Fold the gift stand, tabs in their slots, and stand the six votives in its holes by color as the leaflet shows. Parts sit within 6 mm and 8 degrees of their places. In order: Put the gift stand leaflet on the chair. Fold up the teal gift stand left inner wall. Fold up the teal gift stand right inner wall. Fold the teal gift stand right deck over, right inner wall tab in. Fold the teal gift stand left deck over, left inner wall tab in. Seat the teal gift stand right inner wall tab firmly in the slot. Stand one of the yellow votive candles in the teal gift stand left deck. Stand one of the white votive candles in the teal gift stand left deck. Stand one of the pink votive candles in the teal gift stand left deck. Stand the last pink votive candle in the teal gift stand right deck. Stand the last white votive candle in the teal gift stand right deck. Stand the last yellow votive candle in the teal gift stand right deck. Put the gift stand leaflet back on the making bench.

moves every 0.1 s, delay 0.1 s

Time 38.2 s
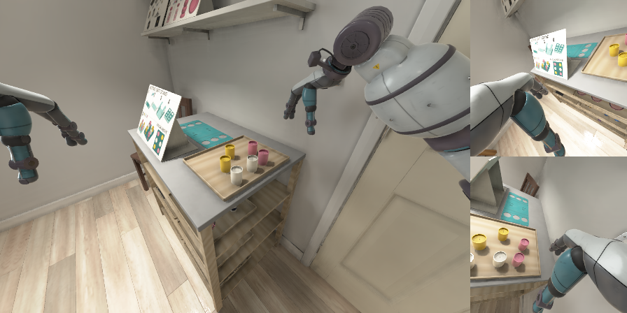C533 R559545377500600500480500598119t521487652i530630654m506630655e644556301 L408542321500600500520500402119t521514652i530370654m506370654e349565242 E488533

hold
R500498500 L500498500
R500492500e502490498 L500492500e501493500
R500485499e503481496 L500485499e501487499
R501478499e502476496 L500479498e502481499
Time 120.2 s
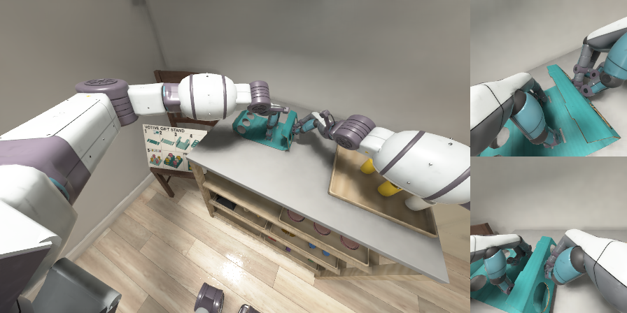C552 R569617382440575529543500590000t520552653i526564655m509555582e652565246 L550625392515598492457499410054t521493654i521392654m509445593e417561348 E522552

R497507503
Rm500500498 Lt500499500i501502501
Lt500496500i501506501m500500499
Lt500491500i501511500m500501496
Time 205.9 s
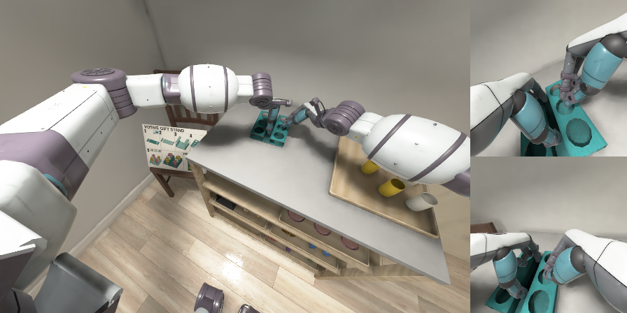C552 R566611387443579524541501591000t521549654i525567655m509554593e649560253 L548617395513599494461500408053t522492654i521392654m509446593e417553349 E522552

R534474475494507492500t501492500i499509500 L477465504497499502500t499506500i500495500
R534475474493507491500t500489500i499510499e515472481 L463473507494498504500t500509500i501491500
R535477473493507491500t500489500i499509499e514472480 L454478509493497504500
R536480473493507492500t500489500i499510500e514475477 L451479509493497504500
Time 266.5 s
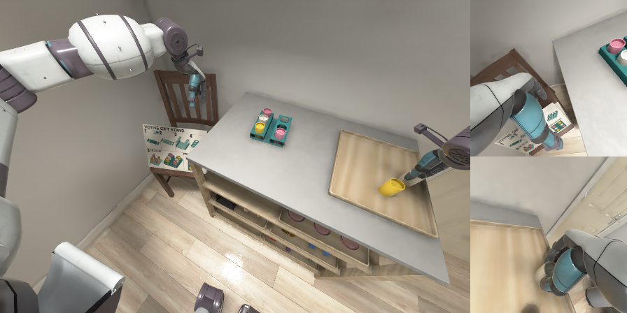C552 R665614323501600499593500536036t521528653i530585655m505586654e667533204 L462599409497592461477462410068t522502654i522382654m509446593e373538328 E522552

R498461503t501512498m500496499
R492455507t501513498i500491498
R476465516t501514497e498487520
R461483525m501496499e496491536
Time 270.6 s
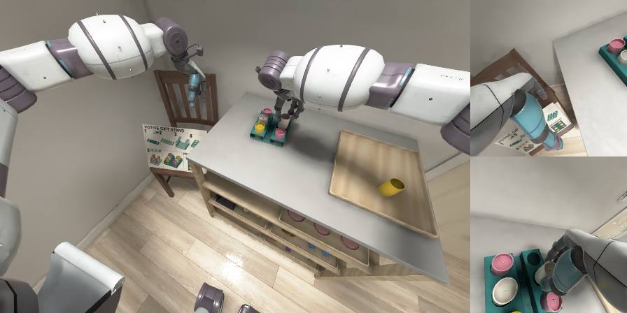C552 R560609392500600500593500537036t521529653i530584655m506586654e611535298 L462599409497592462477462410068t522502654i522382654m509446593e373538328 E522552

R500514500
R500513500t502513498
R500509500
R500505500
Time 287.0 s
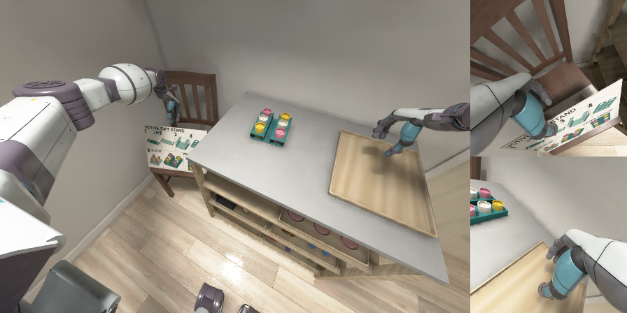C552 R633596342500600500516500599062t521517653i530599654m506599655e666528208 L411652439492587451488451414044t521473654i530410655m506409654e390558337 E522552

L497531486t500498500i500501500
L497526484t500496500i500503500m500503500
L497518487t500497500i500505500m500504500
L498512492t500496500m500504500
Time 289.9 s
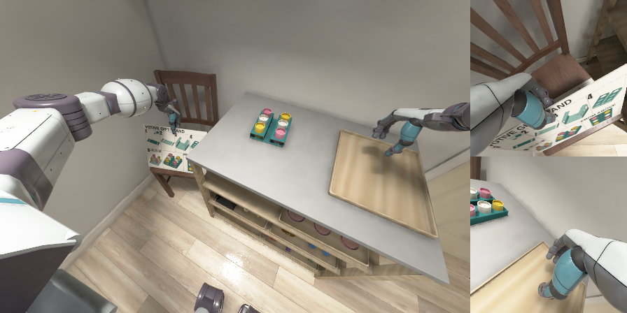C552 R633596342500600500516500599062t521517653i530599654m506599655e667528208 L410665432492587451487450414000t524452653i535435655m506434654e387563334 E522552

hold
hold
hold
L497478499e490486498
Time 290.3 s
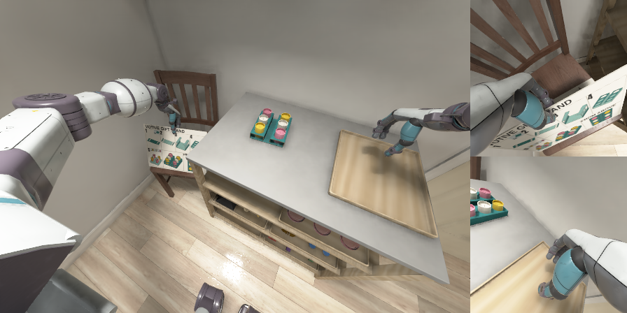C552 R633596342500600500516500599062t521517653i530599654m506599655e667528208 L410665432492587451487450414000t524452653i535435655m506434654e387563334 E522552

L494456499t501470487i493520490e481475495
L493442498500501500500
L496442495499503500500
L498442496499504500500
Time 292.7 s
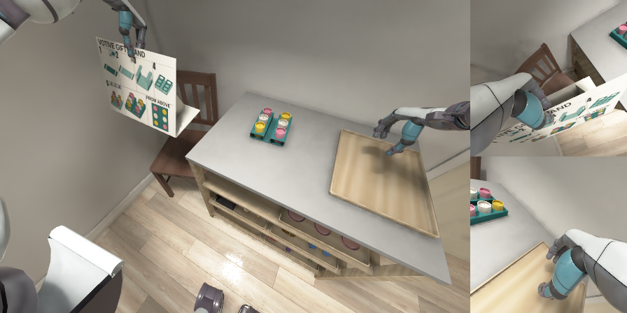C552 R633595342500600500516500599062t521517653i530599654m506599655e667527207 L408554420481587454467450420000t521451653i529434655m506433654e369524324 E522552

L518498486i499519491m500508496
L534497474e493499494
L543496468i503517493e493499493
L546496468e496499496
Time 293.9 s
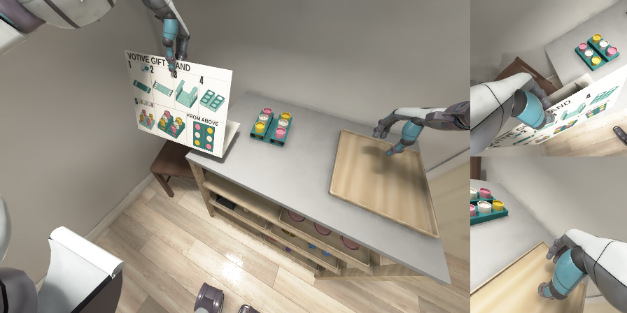C552 R633595342500600500516500599062t521517653i530599654m506599655e667528207 L457553387481587454468451419000t522451653i529434655m506433654e369525325 E522552

L549501475e520495516
L550500477e523497518
L550497477e526496519
L549498475e526495518
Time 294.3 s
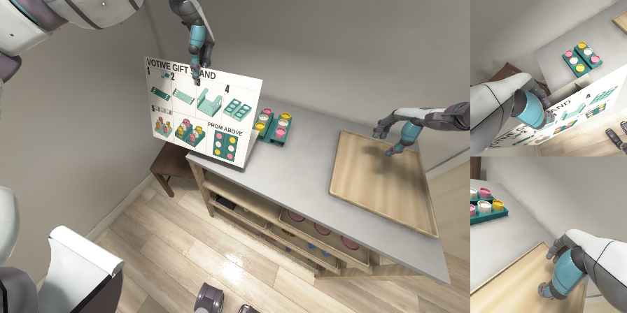C552 R633595342500600500516500599062t521517653i530599654m506599655e666528207 L480553375481587454468450419000t522451653i529434655m506433654e380523333 E522552

L548499473e528496518
L548500472e530496518
L548502474e533495518
L548503476499500500500e536495518
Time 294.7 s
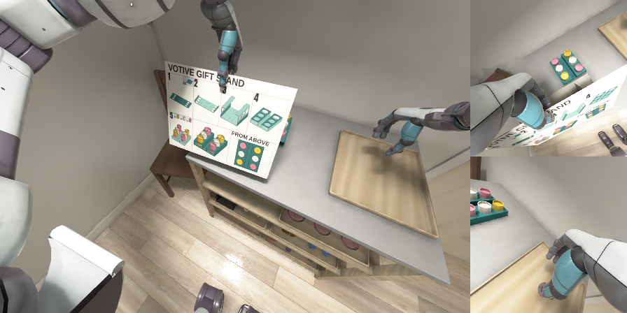C552 R633595342500600500516500599062t521517653i530599654m506599655e667528208 L501554363481587454468450420000t522451653i529434655m506433654e394521341 E522552

L548502475t504470487m501507497e536496517
L548502474e539494516
L548507477
L546514481
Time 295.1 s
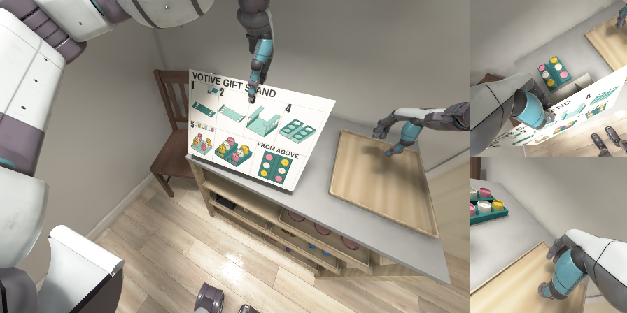C552 R633595342500600500516500599062t521517653i530599654m506599655e667528207 L520555353481587454468450420000t522451653i529434655m506433654e406519347 E522552

L536519487
L523517493
L510513498
L502510501
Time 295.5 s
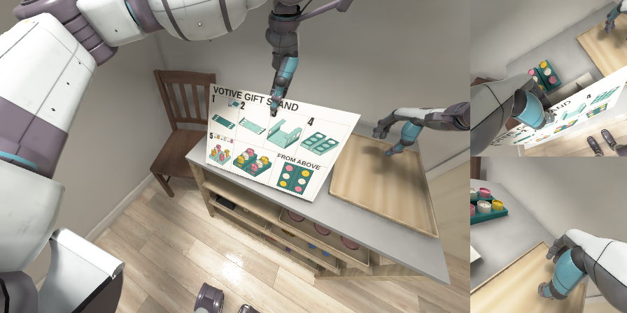C552 R633595342500600500516500599062t521517653i530599654m506599655e666528207 L534563348481586453468450420000t522451653i529434655m506433654e421522352 E522552

L501507503
L503506504e500499500
L506506507e503501501
L506507509e504502501
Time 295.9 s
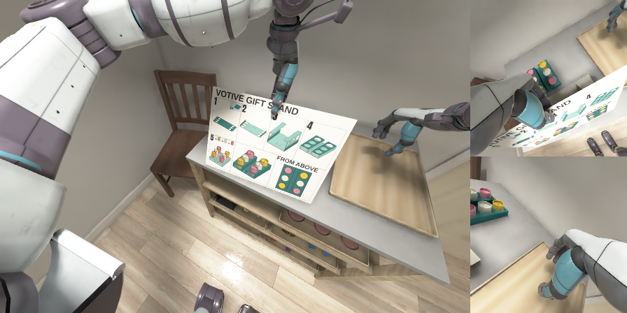C552 R633595342500600500516500599062t521517653i530599654m506599655e667528208 L535566350481586453467450420000t522451653i529434655m506433654e421523352 E522552

L506507510
L505505509
L502504505
hold
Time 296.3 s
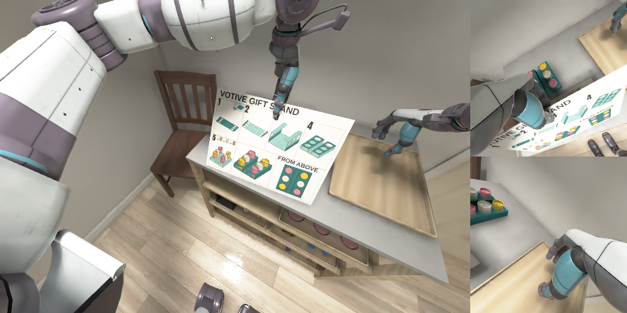C552 R633596342500600500516500599062t521517653i530599654m506599655e667528208 L537569354481586453468449420000t522451653i529435655m506433654e424524353 E522552

L500501501
hold
L500502501t503477491i500514495m500505498
Lt501492497i500505498m500502499
Lt500501500i500499500m500499500
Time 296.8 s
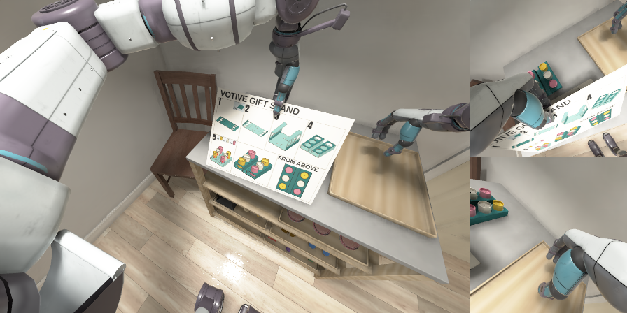C552 R633596342500600500516500599062t521517653i530599654m506599655e667528208 L537569354481586453467450420000t522452653i530435655m506433654e424525353 E522552

hold
Lt500499500i500498500m500498500
Lt500499499
Lt500501499i500497500m500497500
Lt500504499i500492500m500493500
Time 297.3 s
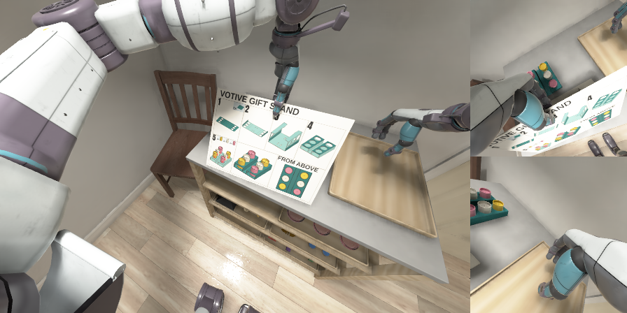C552 R633596342500600500516500599062t521517653i530599654m506599655e667528208 L537570354481586453468450420003t521455654i529433655m506431654e424525353 E522552

Lt500508499i500489500m500490500
Lt500511500i500488500m500489501
Lt500511500i500489500m500489501
Lt500508500i500491500m499491500
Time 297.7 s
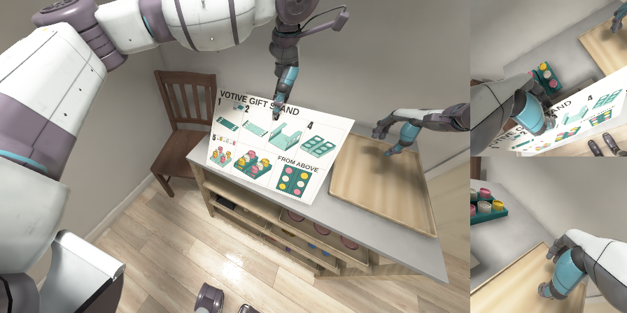C552 R633596342500600500516500599062t521517653i530599654m506599655e667528208 L537570354481586453468450420021t521463653i529422654m506421654e424525353 E522552

Lm499495500
hold
L500497501
L503484508t500504500i500497500m500497500
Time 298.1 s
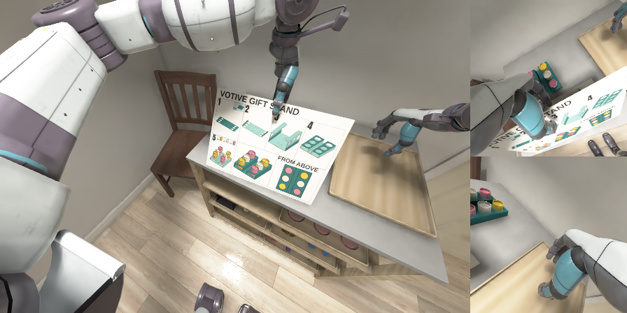C552 R633596342500600500516500599062t521517653i530599654m506599655e667528208 L537570354481586453468450420038t521471653i530413655m505413654e424525353 E522552

L506470515t500502500i500498500m500498500
L506464519t500505501i500495500m500496500
L501467521t500507501i500493500m500493500
L487476522t500508500i500492500m500492500e492487497
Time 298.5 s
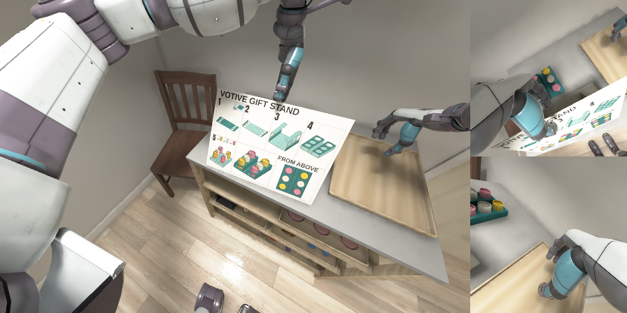C552 R633596342500600500516500599062t521517653i530599654m506599655e666528208 L539557361482586453468450420046t521475653i530409655m505409655e428519353 E522552

L473485522
L465490523
L463491524
L464494524
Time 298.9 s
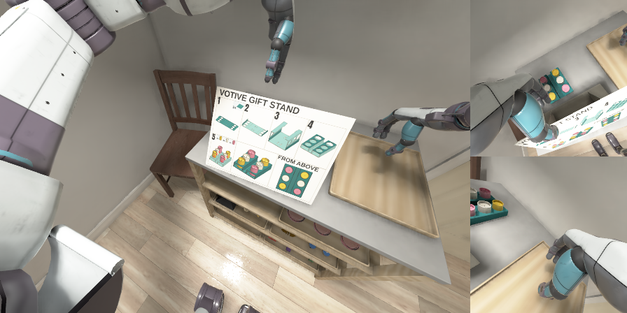C552 R633595342500600500516500599062t521517653i530599654m506599655e667527207 L528550371482586453467450420059t521482653i530402655m505402655e418516350 E522552

L467494523e477499493
L473495519e480497493
L480496513
L489498507
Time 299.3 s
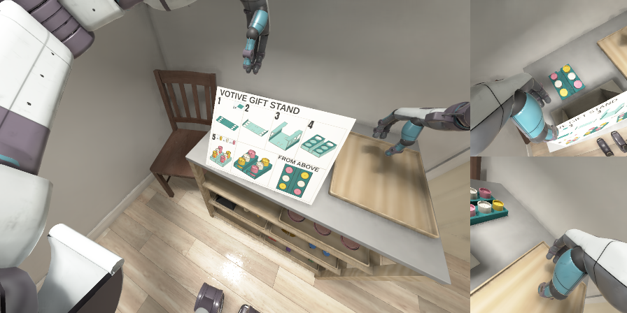C552 R633595342500600500516500599062t521517653i530599654m506599655e667528207 L515548379482586453467450420059t521482653i530402655m505402655e411516348 E522552

L497500502
hold
hold
hold
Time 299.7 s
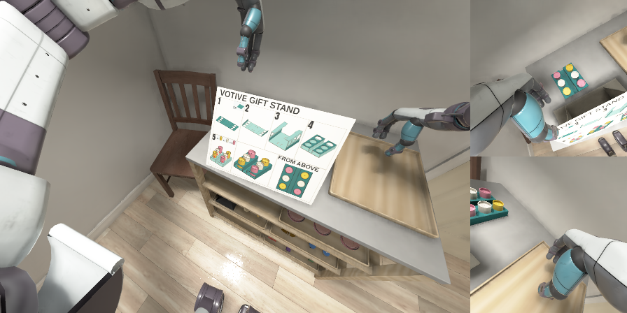C552 R633595342500600500516500599062t521517653i530599654m506599655e666528207 L512547381482586453467450420059t521482653i530402655m505402655e409516348 E522552

hold
hold
L500501500
hold
hold
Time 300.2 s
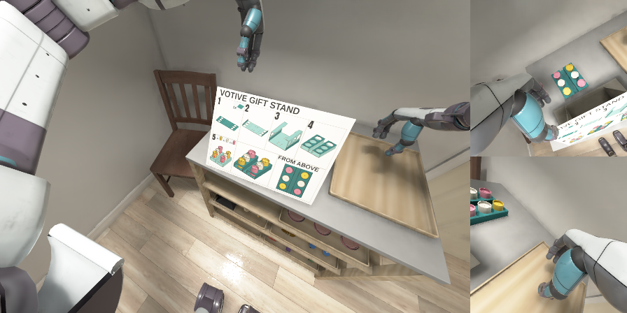C552 R633595342500600500516500599062t521517653i530599654m506599655e667528208 L512547381481586453468450420059t521482653i530402655m505402655e409517348 E522552

hold
hold
hold
hold
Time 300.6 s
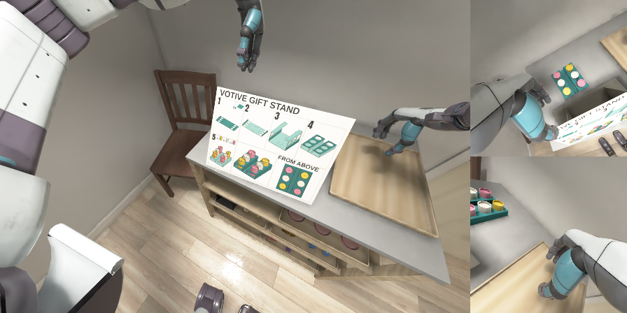C552 R633595342500600500516500599062t521517653i530599654m506599655e667528208 L512547381481586453468450420059t521482653i530402655m505402655e409517348 E522552

hold
hold
hold
hold
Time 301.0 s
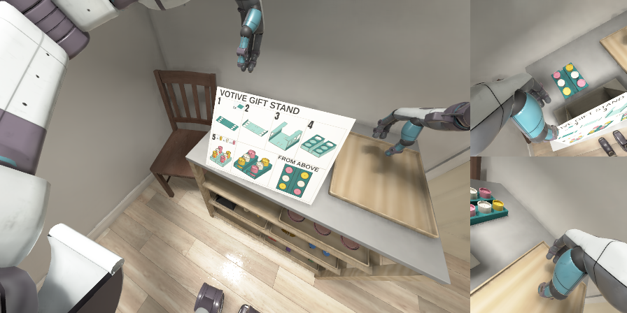C552 R633595342500600500516500599062t521517653i530599654m506599655e667528208 L512547381481586453468450420059t521482653i530402655m505402655e409517348 E522552

done
